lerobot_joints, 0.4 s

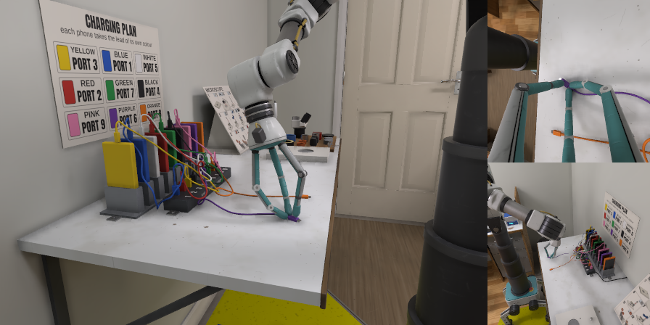R joints 66 34 -117 110 75 -56 102, 320 -62 14, -32 13 -94, 86 -38 -34, 11, tips 0 -18 199, 8 4 200, -7 4 199. Torso joints 513. Base. Camera 214 562 286, 30 -92 -25, -95 -30 -2
{"j1.pos": 65.6, "j2.pos": 34.4, "j3.pos": -116.7, "j4.pos": 109.8, "j5.pos": 75.2, "j6.pos": -56.4, "j7.pos": 102.0, "grip.pos": 6, "thumb_x.pos": 0.0, "thumb_y.pos": -18.2, "thumb_z.pos": 199.0, "index_x.pos": 7.7, "index_y.pos": 4.1, "index_z.pos": 199.6, "middle_x.pos": -7.0, "middle_y.pos": 4.2, "middle_z.pos": 199.0, "t1.pos": 513.1, "forward.pos": 0.0, "left.pos": 0.0, "turn_left.pos": 0.0}

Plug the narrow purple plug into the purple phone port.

{"j1.pos": 65.7, "j2.pos": 33.4, "j3.pos": -118.8, "j4.pos": 112.2, "j5.pos": 73.2, "j6.pos": -58.4, "j7.pos": 97.8, "grip.pos": 6, "thumb_x.pos": 0.0, "thumb_y.pos": -18.1, "thumb_z.pos": 199.0, "index_x.pos": 7.6, "index_y.pos": 4.5, "index_z.pos": 199.2, "middle_x.pos": -7.4, "middle_y.pos": 4.3, "middle_z.pos": 199.0, "t1.pos": 513.1, "forward.pos": -0.1, "left.pos": 0.0, "turn_left.pos": 0.0}
